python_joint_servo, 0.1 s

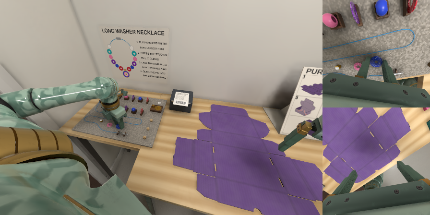R joints 116 39 -94 105 -113 113 -151, 467 -162 175, 0 0 -100, 0 -100 0, 110. L joints -43 75 43 129 111 -107 62, 309 439 12, 0 0 -100, 0 -100 0, 33. Torso joints 299. Base. Head 38 42. Camera 147 52 453, 58 46 -67, 62 -79 0
right.servo_j([2.021, 0.676, -1.649, 1.836, -1.967, 1.975, -2.633])
right.gripper.move(0.110)
left.servo_j([-0.751, 1.314, 0.753, 2.246, 1.937, -1.867, 1.087])
left.gripper.move(0.033)
torso.move(0.299)
base.move(0.000, 0.000, 0.000)
head.move(0.665, 0.734)

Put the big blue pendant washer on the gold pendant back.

right.servo_j([2.021, 0.677, -1.649, 1.837, -1.967, 1.975, -2.633])
left.servo_j([-0.755, 1.311, 0.803, 2.259, 1.991, -1.920, 1.116])
left.gripper.move(0.028)
